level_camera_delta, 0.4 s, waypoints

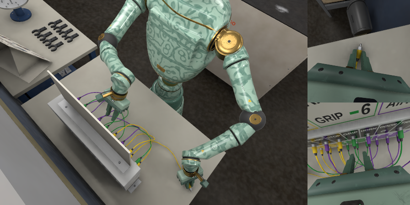R -122 774 358, -28 90 -33, -77 0 64, 25. L 260 966 95, 16 91 -39, -93 1 -37, 14. Base. Camera 982, 8 87 49, 100 -9 0

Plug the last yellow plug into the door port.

R467501595502475499500 L501488501500500500486 B500500500
